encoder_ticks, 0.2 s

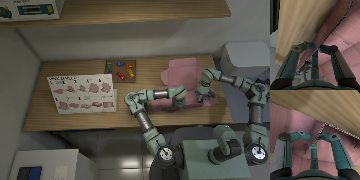R joints 93 26 -94 89 -106 111 118, 464 -98 21, -30 8 -95, 3 100 7, 2, tips 0 -18 130, 5 -3 134, -4 -2 134. L joints 86 30 -78 122 -127 111 120, 407 61 45, 6 -17 -98, 43 89 -13, 0, tips 0 5 145, 8 -5 144, -5 -3 145. Torso joints 240. Base. Camera -113 335 1192, 50 2 -86, -2 -100 -4
3102,2344,979,3066,840,3315,3387,2,0,-18,130,5,-3,134,-4,-2,134,3025,2391,1163,3440,598,3308,3416,0,0,5,145,8,-5,144,-5,-3,145,240,0,0,2048

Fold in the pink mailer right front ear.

3103,2349,979,3069,840,3316,3388,20,0,-2,120,-23,-14,104,23,-13,105,3031,2387,1159,3435,601,3311,3410,37,0,-22,125,-25,14,115,27,15,113,239,0,0,2048
